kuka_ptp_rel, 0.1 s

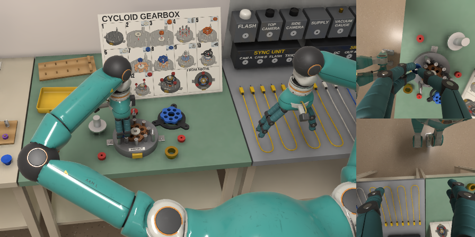R joints 139 66 -47 117 131 -115 7, 346 -136 206, 0 0 -100, 0 100 0, 126, tips 0 -75 146, 12 74 147, -12 74 147. L joints 143 96 -83 110 -66 104 54, 455 315 124, 0 0 -100, 99 12 1, 2, tips 0 12 145, 12 -8 146, -12 -7 146. Torso joints 280. Base. Camera -418 302 1081, 68 -12 -72, -13 -99 4

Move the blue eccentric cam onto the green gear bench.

R: PTP_REL {A1 -0.03, A2 0.01, A3 0.00, A4 -0.02, A5 -0.03, A6 -0.01, A7 -0.05}
L: PTP_REL {A1 -1.24, A2 2.59, A3 -0.24, A4 2.84, A5 -0.37, A6 -1.57, A7 1.55}
L: GRIP(0.0)
